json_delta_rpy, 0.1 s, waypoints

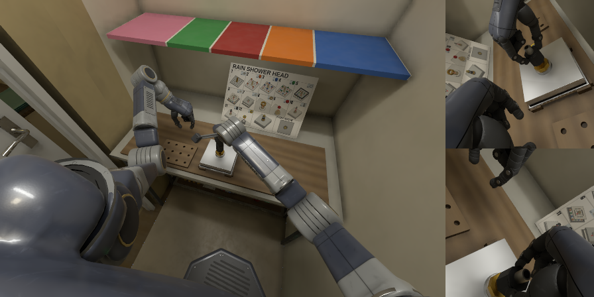R 513 219 125, 3 1 -100, 82 57 3, 16, tips 13 26 124, 16 69 126, 7 45 69, -10 42 61, -21 40 56. L 529 385 155, 0 0 -100, -31 95 0, 20, tips 15 -22 124, 15 -72 125, 6 -43 74, -10 -40 66, -21 -39 60. Camera 104 32 689, 56 23 -80, 39 -92 0

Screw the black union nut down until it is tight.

{"right": {"position": {"x": -1.0, "y": 0.0, "z": 0.9}, "rotation": {"roll": 0.0, "pitch": 0.0, "yaw": -0.1}, "grip": 0.17, "thumb": {"thumb_x": 3.4, "thumb_y": -2.5, "thumb_z": 0.0}, "index": {"index_x": -1.8, "index_y": 2.4, "index_z": 0.0}, "middle": {"middle_x": 0.0, "middle_y": 0.0, "middle_z": -0.8}, "ring": {"ring_x": -0.1, "ring_y": 0.2, "ring_z": -2.0}, "little": {"little_x": 0.0, "little_y": 0.0, "little_z": -0.3}}, "left": {"position": {"x": 0.0, "y": 0.4, "z": 0.1}, "rotation": {"roll": 0.4, "pitch": -0.1, "yaw": 0.4}, "grip": 0.20, "thumb": {"thumb_x": 0.2, "thumb_y": 0.8, "thumb_z": 0.0}, "index": {"index_x": -0.1, "index_y": 0.2, "index_z": 0.0}, "middle": {"middle_x": 0.0, "middle_y": -0.1, "middle_z": 0.2}, "ring": {"ring_x": -0.1, "ring_y": -0.1, "ring_z": 0.7}, "little": {"little_x": 0.2, "little_y": 0.0, "little_z": -0.2}}}
